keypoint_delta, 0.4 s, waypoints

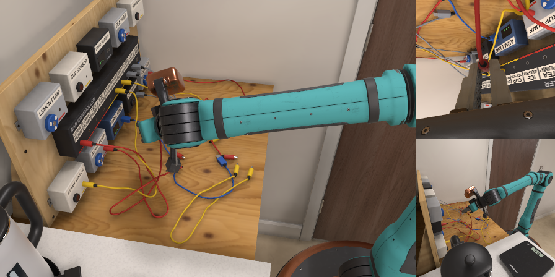R -131 571 718, -37 60 71, -89 0 -47, 12. Camera 738, -1 65 76, 100 1 0

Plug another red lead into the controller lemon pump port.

R500495531411500435445500431
